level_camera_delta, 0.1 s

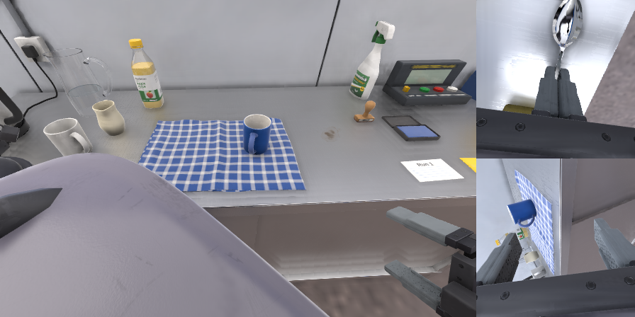R 254 318 144, -31 48 82, 17 88 -44, 94. L -551 376 316, -1 100 0, 8 0 -100, 5. Head 42 43. Camera 410, 0 68 73, 100 0 0

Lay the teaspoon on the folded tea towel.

R500500500 L511461505500498499495 E500499
